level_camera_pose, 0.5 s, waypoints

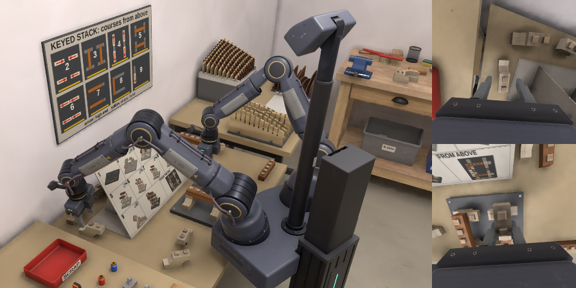R 24 976 1444, -1 100 0, 43 0 90, 29. L -391 1016 1149, 6 98 20, 29 -21 93, 54. Base. Camera 1105, 3 52 86, 100 -6 0
R506744611499600500543500590029 L402754537506598520529479593054 B500500500

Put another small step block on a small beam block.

R506745611499600500543500590000
